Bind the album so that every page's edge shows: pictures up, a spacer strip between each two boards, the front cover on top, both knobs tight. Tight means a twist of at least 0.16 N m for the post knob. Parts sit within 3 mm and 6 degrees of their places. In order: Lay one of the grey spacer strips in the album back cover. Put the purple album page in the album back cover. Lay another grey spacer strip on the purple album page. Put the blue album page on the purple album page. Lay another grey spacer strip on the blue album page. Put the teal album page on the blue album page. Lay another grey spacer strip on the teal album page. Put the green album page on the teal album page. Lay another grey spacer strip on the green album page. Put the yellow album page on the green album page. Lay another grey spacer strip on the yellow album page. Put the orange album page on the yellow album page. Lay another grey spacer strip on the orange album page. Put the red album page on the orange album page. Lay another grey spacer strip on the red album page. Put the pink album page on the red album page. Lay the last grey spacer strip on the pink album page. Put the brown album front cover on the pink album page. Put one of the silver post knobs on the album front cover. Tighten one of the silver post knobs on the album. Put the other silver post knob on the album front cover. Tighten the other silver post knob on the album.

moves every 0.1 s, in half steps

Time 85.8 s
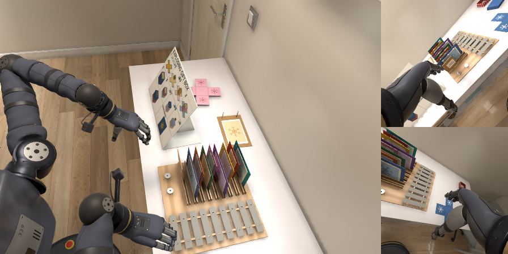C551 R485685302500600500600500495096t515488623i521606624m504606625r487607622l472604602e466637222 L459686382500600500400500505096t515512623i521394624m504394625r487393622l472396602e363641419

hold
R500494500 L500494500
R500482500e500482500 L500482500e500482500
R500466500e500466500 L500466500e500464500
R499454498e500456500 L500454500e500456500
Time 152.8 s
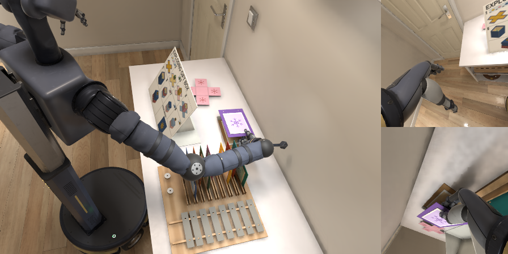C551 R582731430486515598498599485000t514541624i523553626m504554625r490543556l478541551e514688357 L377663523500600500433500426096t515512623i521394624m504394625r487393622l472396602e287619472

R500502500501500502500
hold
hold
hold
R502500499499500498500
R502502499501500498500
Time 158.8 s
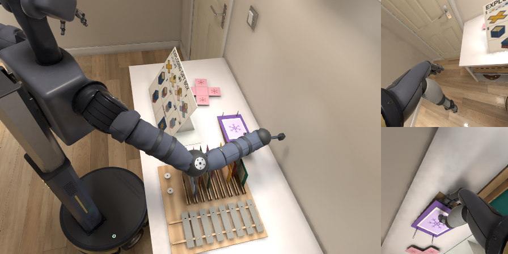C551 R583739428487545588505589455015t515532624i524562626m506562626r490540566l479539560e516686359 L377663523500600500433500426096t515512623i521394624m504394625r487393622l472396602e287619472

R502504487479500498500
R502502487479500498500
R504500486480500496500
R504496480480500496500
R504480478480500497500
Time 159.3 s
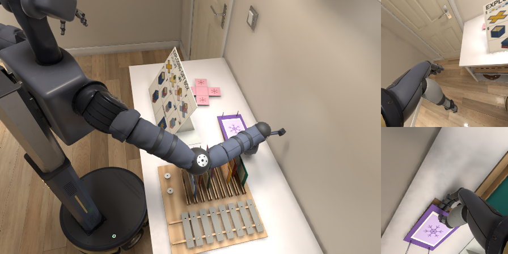C551 R584740423489562578508579439015t515532624i524562626m506562626r490540566l479539560e518683359 L377663523500600500433500426096t515512623i521394624m504394625r487393622l472396602e287619472

R503460480482500497500
R502450487482500497500
R500452492485500498500
R499464496489500499500
R499478498494500500500
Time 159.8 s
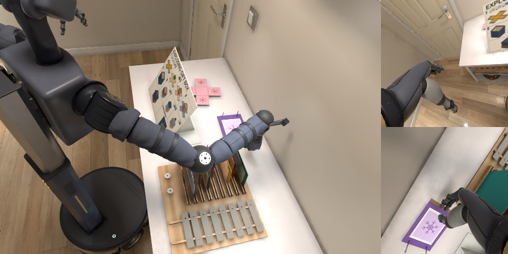C551 R584729420490572569509570429015t515532624i524562626m506562626r490540566l479539560e520678358 L377663523500600500433500426096t515512623i521394624m504394625r487393622l472396602e287619472

hold
hold
R498500501500500500500
hold
hold
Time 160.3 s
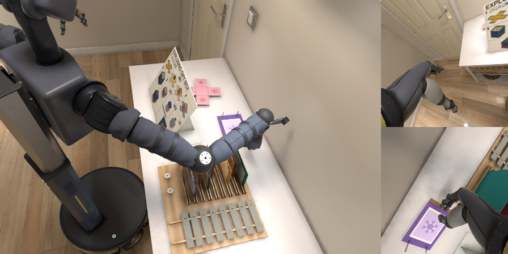C551 R584728420490572569509569429015t515532624i524562626m506562626r490540566l479539560e520677358 L377663523500600500433500426096t515512623i521394624m504394625r487393622l472396602e287619472

R501494496499498498500t500496500i500504499m500504499
R502486491499496498500t500492500i500508499m500508499e503486491
R504470484497492497500i500507500m500508500
R503456476496486493500
R503446468493482492500
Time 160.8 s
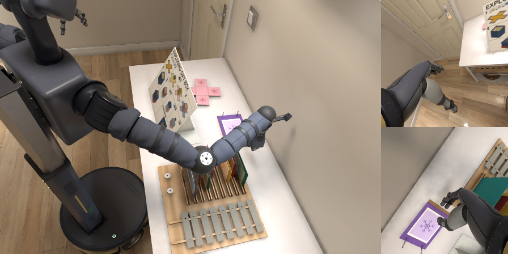C551 R584721416488574566517567428031t515524624i524570625m506570625r490540566l479539560e521673355 L377663523500600500433500426096t515512623i521394624m504394625r487393622l472396602e287619472

R501438460493478490500
R496436451492474488500
R489442443490472488500
R481452437492472488500
R474466433492470486500
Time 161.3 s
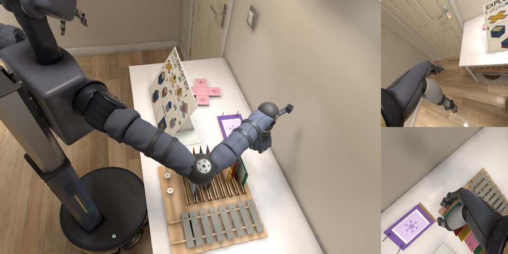C551 R581707401482581556542558430031t515524624i524570626m506570625r490540566l479539560e519664341 L377663523500600500433500426096t515512623i521394624m504394625r487393622l472396602e287619472

R469478432490470486500
R467484432490470486500
R466486433492470488500
R465486431492470488500e455364447
R464486429490472486500
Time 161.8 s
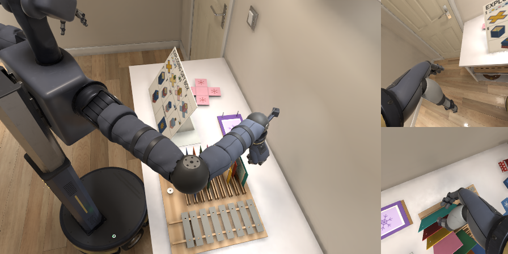C551 R572704382479588543567545441031t515524624i524570626m506570625r490540566l479539560e509637322 L377663523500600500433500426096t515512623i521394624m504394625r487393622l472396602e287619472

R464486429490472486500
R462486430490472488500
R461486432492472488500
R459488431492472486500
R458492429490472486500
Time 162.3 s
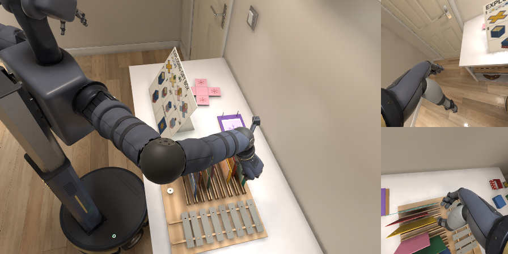C551 R562700363481594530585531458031t515524624i524570626m506570625r490540566l479539560e493612316 L377663523500600500433500426096t515512623i521394624m504394625r487393622l472396602e287620472

R455500434490470488500
R453510439490470488500
R447520441490472486500
R445528441492472486500
R441532442492470486500
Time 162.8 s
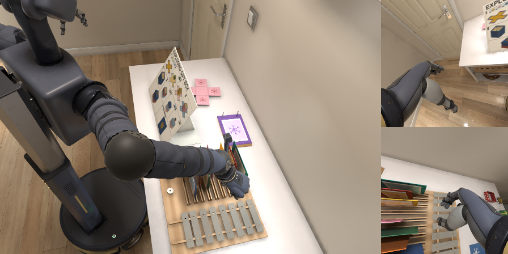C551 R548705346487598517597516481031t515524624i524570626m506570625r490540566l479539560e478602313 L377663523500600500433500426096t515512623i521394624m504394625r487393622l472396602e287620472

R439534443490470486500
R439536443490472486500
R438538445490472488500
R436538446490472488500
R436538446490472486500
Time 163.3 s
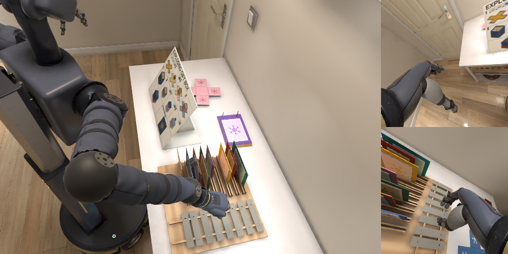C551 R532715331496600506600503506031t515524624i524570626m506570625r490540566l479539560e461607304 L377663523500600500433500426096t515512623i521394624m504394625r487393622l472396602e287620472

R440542451492476488500
R442546461493480492500
R452548472494484495500
R461548482497490497500
R467550489
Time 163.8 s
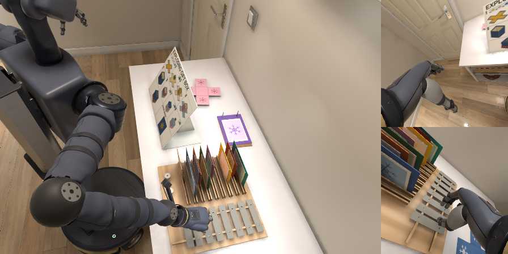C551 R519727323503600501598497521031t515524624i524570626m506570625r490540566l479539560e444621297 L377663523500600500433500426096t515512623i521394624m504394625r487393622l472396602e287620472

R468550491499498498500
R469546495e479540492
R474540497
R483530499e499516496
R491518498498500501500
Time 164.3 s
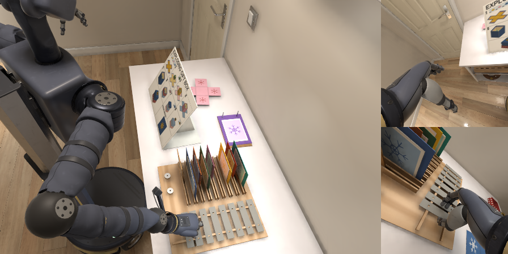C551 R512738322504600501598496522031t515524624i524570626m506570625r490540566l479539560e438631295 L377663523500600500433500426096t515512623i521394624m504394625r487393622l472396602e287619472

R496506499
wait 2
R500500500
hold
R501506502
R499512502
